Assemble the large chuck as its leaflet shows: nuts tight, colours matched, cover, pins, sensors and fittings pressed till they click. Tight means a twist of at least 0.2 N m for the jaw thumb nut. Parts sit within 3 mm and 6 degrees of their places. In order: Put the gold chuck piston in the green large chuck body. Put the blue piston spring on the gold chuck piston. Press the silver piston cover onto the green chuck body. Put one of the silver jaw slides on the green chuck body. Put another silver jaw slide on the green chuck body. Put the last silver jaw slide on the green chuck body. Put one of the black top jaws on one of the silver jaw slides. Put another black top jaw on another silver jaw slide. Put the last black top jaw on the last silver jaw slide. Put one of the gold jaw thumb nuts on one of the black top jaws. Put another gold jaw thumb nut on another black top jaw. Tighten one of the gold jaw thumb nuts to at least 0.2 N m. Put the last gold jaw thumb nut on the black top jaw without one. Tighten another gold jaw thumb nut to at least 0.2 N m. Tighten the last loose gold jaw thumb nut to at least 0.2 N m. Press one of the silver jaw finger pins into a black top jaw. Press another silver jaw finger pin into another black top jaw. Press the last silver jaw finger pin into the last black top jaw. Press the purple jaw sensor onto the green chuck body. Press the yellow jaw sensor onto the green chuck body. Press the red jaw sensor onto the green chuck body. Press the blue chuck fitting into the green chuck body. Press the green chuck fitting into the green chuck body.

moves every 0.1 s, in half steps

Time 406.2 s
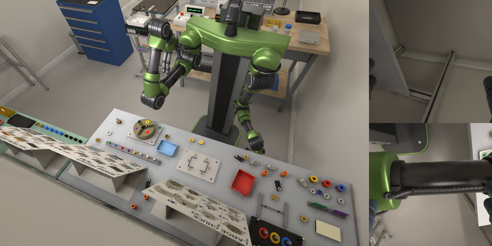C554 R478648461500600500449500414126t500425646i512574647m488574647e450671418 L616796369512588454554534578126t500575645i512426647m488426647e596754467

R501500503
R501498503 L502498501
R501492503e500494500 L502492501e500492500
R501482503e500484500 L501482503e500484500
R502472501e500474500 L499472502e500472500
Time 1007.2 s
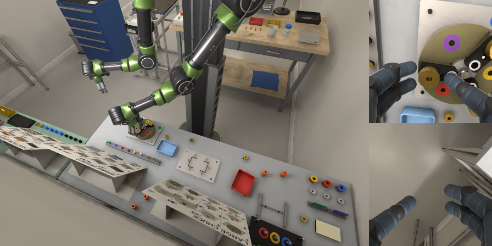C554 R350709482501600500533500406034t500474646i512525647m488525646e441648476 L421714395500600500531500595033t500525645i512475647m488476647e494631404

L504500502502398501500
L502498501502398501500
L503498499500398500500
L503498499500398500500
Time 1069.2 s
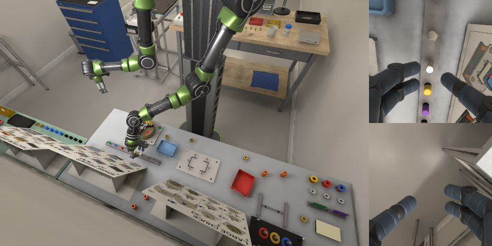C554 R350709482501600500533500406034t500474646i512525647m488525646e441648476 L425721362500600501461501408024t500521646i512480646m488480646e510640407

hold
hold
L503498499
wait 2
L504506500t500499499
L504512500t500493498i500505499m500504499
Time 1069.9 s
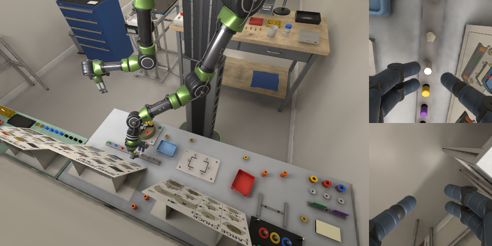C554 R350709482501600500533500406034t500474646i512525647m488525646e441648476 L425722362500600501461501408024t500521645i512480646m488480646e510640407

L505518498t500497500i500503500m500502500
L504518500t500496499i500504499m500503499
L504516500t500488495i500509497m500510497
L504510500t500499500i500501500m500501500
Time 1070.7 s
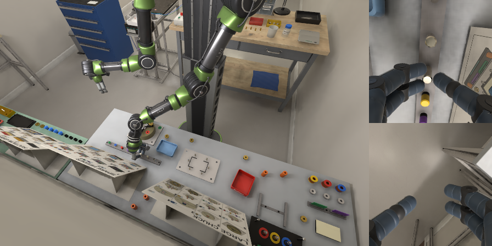C554 R350709482501600500533500406034t500474646i512525647m488525646e441648476 L426726362500600501461501408010t500513644i512486646m488485645e508639407

Li500498501
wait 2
L504500502t500498499i500502499m500502499
Lt500494498i500504499m500504499
Lt500495500i500505500m500505500
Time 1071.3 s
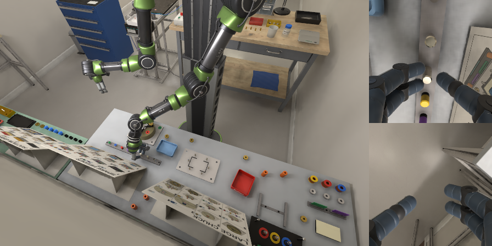C554 R350709482501600500533500406034t500474646i512525647m488525646e441648476 L426727362500600501461501408012t500515645i512486646m488486646e508639406

hold
Lt500497501i500504501m500504501
Lt500496500i500504500m500505500
Lt500495500i500505500m500506500
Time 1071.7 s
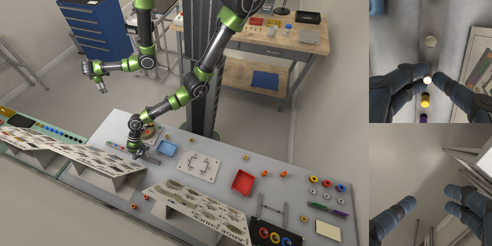C554 R350709482501600500533500406034t500474646i512525647m488525646e441648476 L426727362500600501461501408003t500510646i512490647m488490647e508639406

Lt500501500i500506500m500501499
Lt500497498i500502499m500503498
Lt500494497i500503498m500505497
Li500501498m500504498
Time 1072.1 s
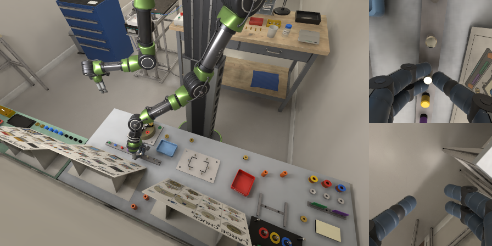C554 R350709482501600500533500406034t500474646i512525647m488525646e441648476 L426727362500600501461501408001t500510645i512492647m488491647e508639407

Lt500495498m500504499
Li500503499
hold
hold
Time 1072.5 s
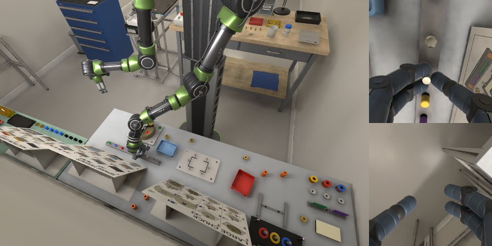C554 R350709482501600500533500406034t500474646i512525647m488525646e441648476 L426727362500600501461501408000t500509645i512492646m488491647e508639406

Lm500505498
L504492500
L504488500
L503486499t500495498
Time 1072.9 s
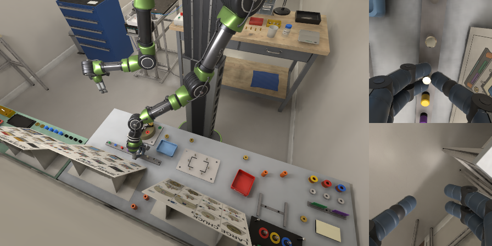C554 R350709482501600500533500406034t500474646i512525647m488525646e441648476 L426726362500600501461501408000t500509645i512492646m488491647e509640407

L503486499m500505498
L503486499
L503486499i500503498
L502484501
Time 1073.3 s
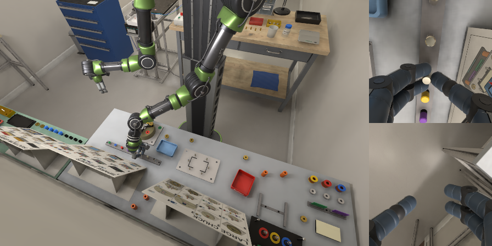C554 R350709482501600500533500406034t500474646i512525647m488525646e441648476 L426724362500600501461501408000t500509645i512493646m488491647e510640407

L502484501m500506498
L504484502i500503499
L502486501
L502486501t500494498i500504499
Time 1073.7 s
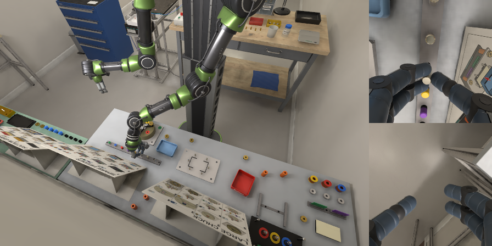C554 R350709482501600500533500406034t500474646i512525647m488525646e441648476 L426721362500600501461500408000t500509645i512493646m488491647e510640407

L502488501
hold
hold
hold
hold
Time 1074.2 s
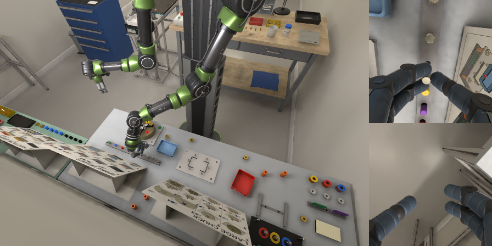C554 R350709482501600500533500406034t500474646i512525647m488525646e441648476 L426720362500600501461501408000t500508645i512493646m488491647e511641407

L503482504
L504464506
L503452508
L504448511
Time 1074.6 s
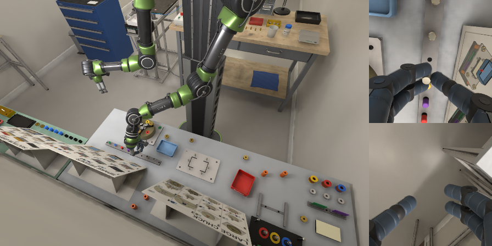C554 R350709482501600500533500406034t500474646i512525647m488525646e441648476 L426715362500600501461500408000t500508645i512493646m488491647e512641408

L501452525501498498500
L501458545503496499500
L500464560504494497500
L500466564504494497500
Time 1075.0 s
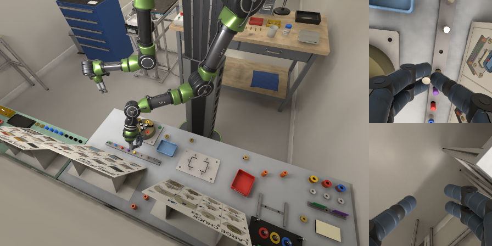C554 R350709482501600500533500406034t500474646i512525647m488525646e441648476 L426708369500600502463502407000t500508645i512493646m488491647e514642410

L499464566504494497500
L499466566505494498500
L500474569505492498500
L500486573505492498500
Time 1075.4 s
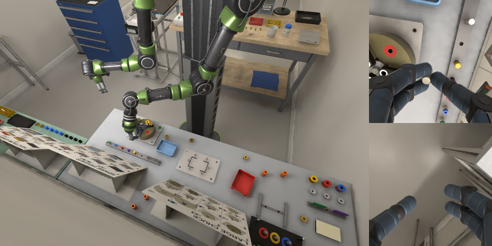C554 R350709482501600500533500406034t500474646i512525647m488525646e441648476 L425703381501600504467504406000t500508645i512493646m488491647e515643414

L500494575505492498500
L500498575503492499500
L500498575503492499500
L500498573503492499500
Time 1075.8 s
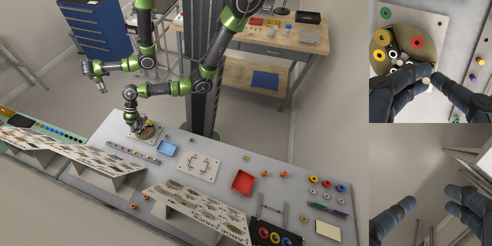C554 R350709482501600500533500406034t500474646i512525647m488525646e441648476 L425703393502600506472506404000t500508645i512493646m488491647e515643417

L501500558
L502502538503498499500
L502504523
L502504514
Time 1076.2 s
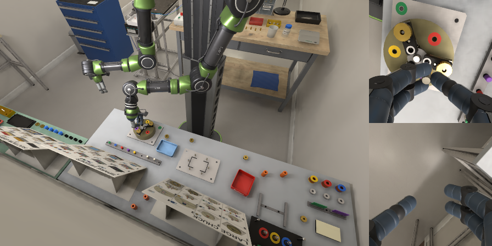C554 R350709482501600500533500406034t500474646i512525647m488525646e441648476 L424704400502600507473507404000t500508645i512493646m488491647e514643419

L502502510
hold
hold
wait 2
L504504502501500503500
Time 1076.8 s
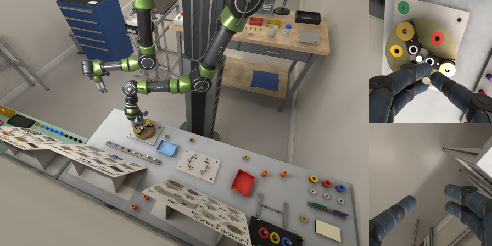C554 R350709482501600500533500406034t500474646i512525647m488525646e441648476 L424704401502600507473508404000t500508645i512493646m488491647e514643419

L505510503
L505516503500500504500
L505516503500500504500
L504514502
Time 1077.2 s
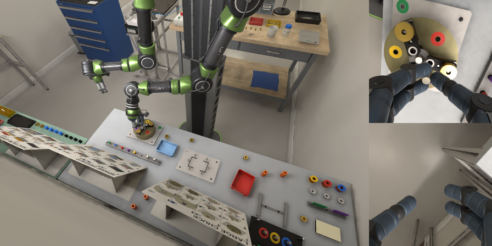C554 R350709482501600500533500406034t500474646i512525647m488525646e441648476 L425706401500600507473507404000t500508645i512493646m488491647e515643419

L504510502
L504508502
L503506499
hold
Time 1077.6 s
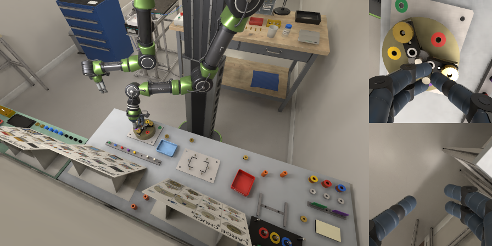C554 R350709482501600500533500406034t500474646i512525647m488525646e441648476 L425708401500600508473507404000t500508645i512493646m488491647e516644419

hold
hold
L504498502
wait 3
L502500501
L503502499
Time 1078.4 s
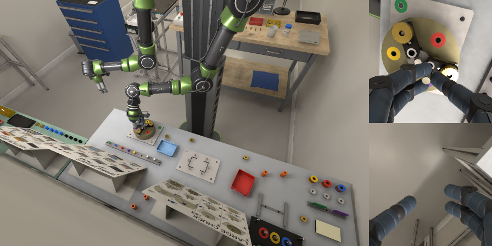C554 R350709482501600500533500406034t500474646i512525647m488525646e441648476 L425708401500600508473507404000t500508645i512493646m488491647e516644419

hold
L503502499
L504502502
L504502502
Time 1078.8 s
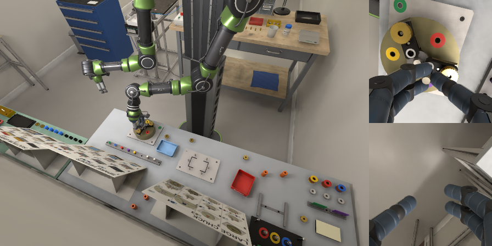C554 R350709482501600500533500406034t500474646i512525647m488525646e441648476 L425709401500600508473507404000t500508645i512493646m488491647e516644419

hold
L502502501
L502502501
hold
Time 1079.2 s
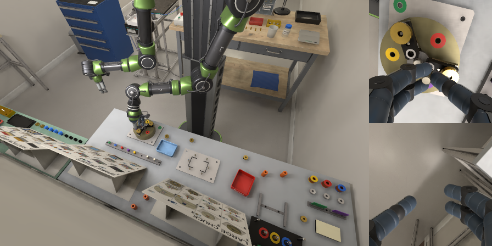C554 R350709482501600500533500406034t500474646i512525647m488525646e441648476 L425709401500600508473507404000t500508645i512493646m488491647e516643419

L502502501
hold
L503502499
hold
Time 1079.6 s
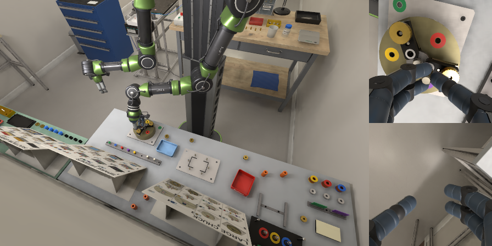C554 R350709482501600500533500406034t500474646i512525647m488525646e441648476 L425710401500600508473507404000t500508645i512493646m488491647e515643419

L504502500
L504502502
hold
L502502501
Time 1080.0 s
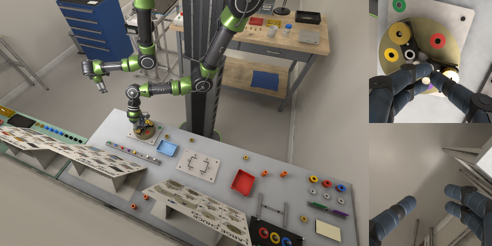C554 R350709482501600500533500406034t500474646i512525647m488525646e441648476 L425710401500600508473507404000t500508645i512493646m488491647e516643419

L502498501
hold
hold
hold
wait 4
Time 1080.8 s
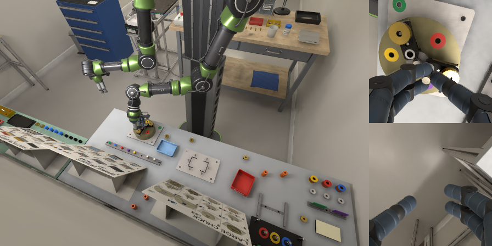C554 R350709482501600500533500406034t500474646i512525647m488525646e441648476 L425710401500600508473507404000t500508645i512493646m488491647e516643419

L503500499
hold
L503502499
hold
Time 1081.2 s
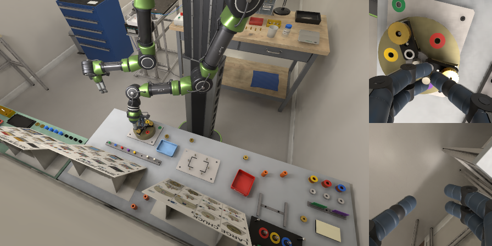C554 R350709482501600500533500406034t500474646i512525647m488525646e441648476 L425710401500600508473507404000t500508645i512493646m488491647e515643419

L504504502
hold
L504504502
hold
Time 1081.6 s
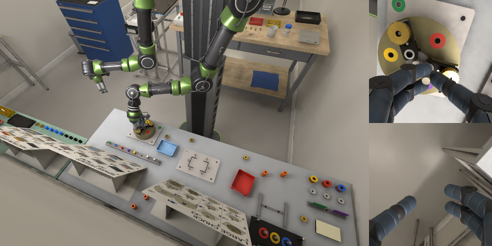C554 R350709482501600500533500406034t500474646i512525647m488525646e441648476 L425711401500600508473507404000t500508645i512493646m488491647e515643419

L504506502
hold
L504506502
L504498502
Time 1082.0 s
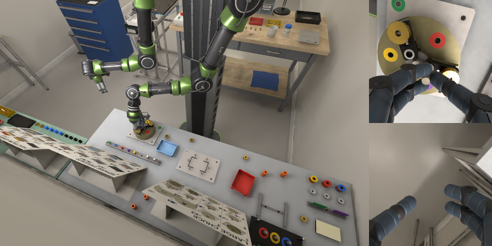C554 R350709482501600500533500406034t500474646i512525647m488525646e441648476 L424711401500600508473507404000t500508645i512493646m488491647e515643419

hold
hold
hold
hold
hold
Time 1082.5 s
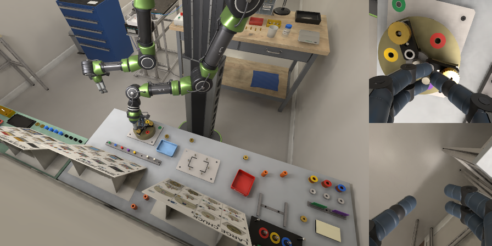C554 R350709482501600500533500406034t500474646i512525647m488525646e441648476 L425711401500600508473507404000t500508645i512493646m488491647e515643419

L504500500
L503502499
L503504499
L502506501
